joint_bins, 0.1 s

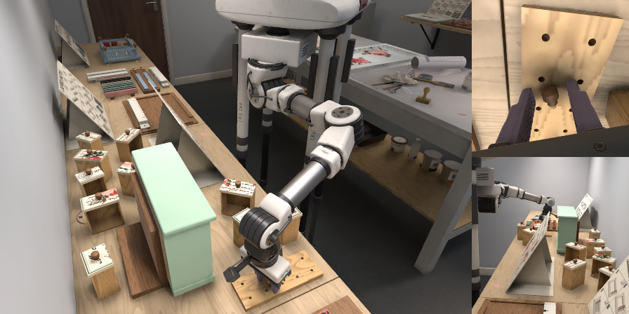R joints -62 96 105 81 81 88 -1, 739 242 30, -20 6 -98, -28 -96 0, 36. Torso joints 670. Base. Camera 1205 406 718, -73 -40 -55, -48 88 0

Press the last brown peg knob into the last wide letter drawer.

128 128 128 128 128 128 128 1 128 128 128 128
